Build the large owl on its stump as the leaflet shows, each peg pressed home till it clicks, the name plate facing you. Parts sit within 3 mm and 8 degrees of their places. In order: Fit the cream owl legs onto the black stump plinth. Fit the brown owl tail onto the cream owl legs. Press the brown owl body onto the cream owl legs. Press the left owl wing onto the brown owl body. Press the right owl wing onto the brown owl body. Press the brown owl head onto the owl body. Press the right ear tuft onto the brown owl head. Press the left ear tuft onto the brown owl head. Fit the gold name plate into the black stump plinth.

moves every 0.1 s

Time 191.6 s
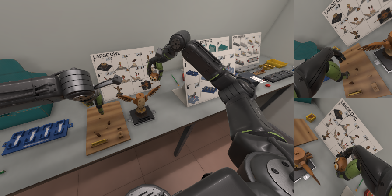C543 R511578379500600500428500569047t515515624i524576626m506577625r490542556l478542551e582564323 L447588329501600501545501411042t515481624i524425625m506425625r490460566l479461560e391537268

R486486476500482500500
R486486476500482500500
R486487477500482500500
R485487477500482500500
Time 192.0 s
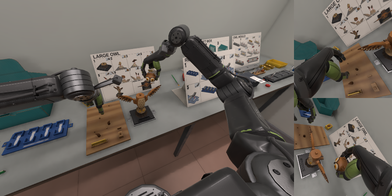C543 R505573369500600500412500547047t515515624i524576626m506577625r490542556l478542551e580563324 L447588329500600501545501411042t515481624i524425625m506425625r490460566l479461560e391537268

R485487476499482500500
R486487476499482499500
R486487477500481499500
R486488477500482500500
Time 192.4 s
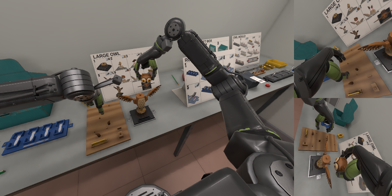C543 R499568359501600500402501520047t515515624i524576626m506577625r490542556l478542551e575562326 L447588329500600501545501411042t515481624i524425625m506425625r490460566l479461560e392537268

R486492476500482500500e489497504
R486498476500482500500e491498503
R488508480499485500500e492505502
R491518485499488500500
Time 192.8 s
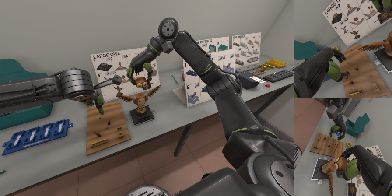C543 R494568351501600500400501497047t515515624i524576626m506577625r490542556l478542551e571562328 L447588329501600501545501411042t515481624i524425625m506425625r490460566l479461560e392537268

R495521491500493500500
R498519496
R500514498t500520497
R500509499
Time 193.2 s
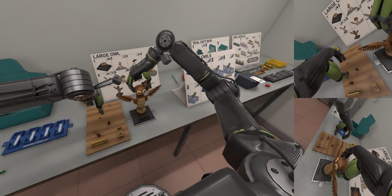C543 R492577349501600500400501491047t515514624i524576626m506577625r490542556l478542551e572567327 L447588329501600501545501411042t515481624i524425625m506425625r490460566l479461560e391537268

R500505499
hold
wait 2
R499499499
R499500500499500501500
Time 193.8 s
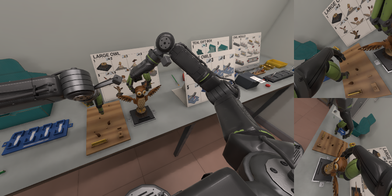C543 R492578349501600500400501491047t514514624i524576626m506577625r490542556l478542551e572568326 L447588329501600501545501411042t515481624i524425625m506425625r490460566l479461560e392537268

R499501500
R499501499
R500501499t502520497
R500502499
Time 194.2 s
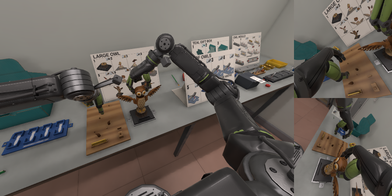C543 R492579349500600499400500491047t514514624i524576626m506577625r490542556l478542551e572568326 L447588329501600501545501411042t515481624i524425625m506425625r490460566l479461560e392537268

R500502499
R500502499
R500503499
R499503499
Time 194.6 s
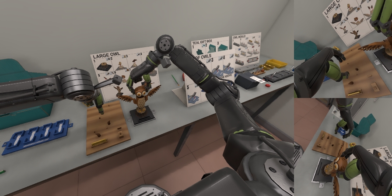C543 R492580350500600499400500491047t515514624i524576626m506577625r490542556l478542551e573569326 L447588329501600501545501411042t515481624i524425625m506425625r490460566l479461560e392537268

R500504499
R500504499499500500500
R500505499
R500506499
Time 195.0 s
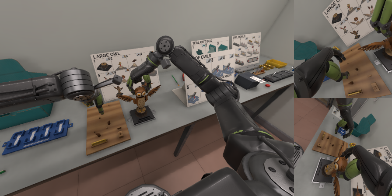C543 R492581350499600498400499491047t515514624i524576626m506577625r490542556l478542551e573569326 L447588329501600501545501411042t515481624i524425625m506425625r490460566l479461560e391537268

R500506499
R500507499
R500507499
hold
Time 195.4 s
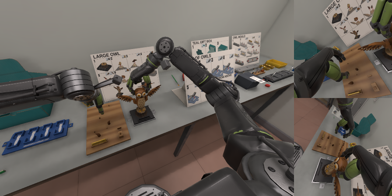C543 R492582350499600498400499491047t515514624i524576626m506577625r490542556l478542551e573570326 L447588329501600501545501411042t515481624i524425625m506425625r490460566l479461560e391537268

hold
hold
R500499499500500500500
hold
hold
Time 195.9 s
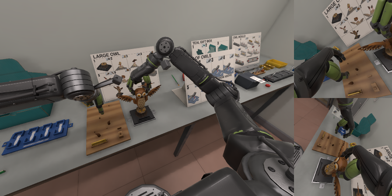C543 R492582350499600498400499491047t515514625i524576626m506577625r490542556l478542551e573570326 L447588329501600501545501411042t515481624i524425625m506425625r490460566l479461560e391537268

hold
R500499499
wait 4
Rt501510499i499495499m500496499 L500507500500498500500t500496500i500501500m500501500
Rt500499500i500499500m500499500 L500516500500495500500t501491499i499503500m500503500r500500498l500500498
Rt500498500i500502500m500502500 L501524501500492500500t500497500i500501500m500501500r499500500l500501500
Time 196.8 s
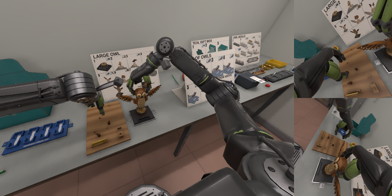C543 R492582350499600498400499491049t515513625i524576625m506577625r490542556l478542551e573570326 L447591329501600501548500412037t515478624i524426625m506426625r490460566l479461559e392539269

R500498499t500496500i500504500m500504500 L501529502500490500500t501492498i500504499m500504499r500500498l500500499
R500491498500500499500t500494500i500509500m500508500r500499502l500499501 L501528501500491500500t500501500i500501500m500501500r500500501l500500501
R499481498t500496500r500497503l500498504 L501523500500493500500t500495499i500503499m500503499r500500499l500499499
R499467498t500499500i500504500m500503500r500498506l500499503 L499518500500494501500t499502501i500503501m500503501r500500501l500500501e507507507
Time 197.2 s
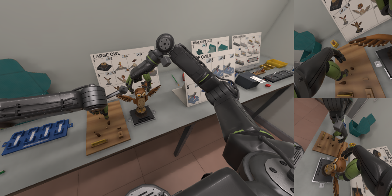C543 R492579349500600498400500491060t515508625i524583626m506583625r490542557l478541552e572568326 L448602330501600500558500419030t516474623i524428625m506428625r490460565l479461559e395546273

R500456497t500502500i500499500m500499500r500499508l501499507 L500513500500495500500t500499500i500501500m500501500
R502449495500503500500t500506500i500496500m500496500r500500505l501499504 L500509499t500493499i500503500m500504500r500499499l501500499
R505447492500506500500t500505500m500496500r500500504l501499504 L500507499501499500500t500499500i500501500m500501500r500500501l501500500
R511451486501510500500i500499500m500498500 L500503499t500494499i500504499m500504499r500500499l500500499
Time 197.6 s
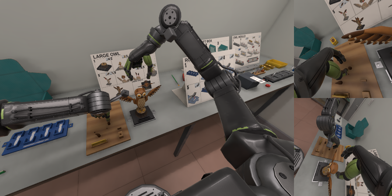C543 R493557348499600498400499496055t515512625i524582626m506582625r490540565l479539559e568557329 L448609331500600501563500423022t515469623i524432625m506432625r490460565l479461559e397548275

R516458480501514500500t500509499i500496499m500495499r500501498l500500499 Lt500502501i500499500m500501500r500500501l500500501
R519473477500517500500t500504500i500495500m500495500r500501500l500500501 Lt500505501i500500501m500500501
R520486476500518500500t500504500i500495500l500500501 Lt500506501i500499501m500499501
R520496476500518500500t500503500i500495500m500496500l500500501
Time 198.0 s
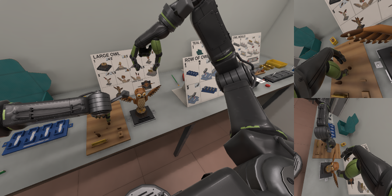C543 R501545339499600499402499520044t515518624i524577625m506577625r490541565l479539560e575550326 L448609331500600501563501423026t515473624i524432626m506432625r490460566l479461559e397548275

R520500476500518500500i500495500m500495500
R520501477500518500500t500504500i500495500
R520501477500518499500t500503500i500495500m500496500
R518501478500516499500t500504500i500495500m500496500
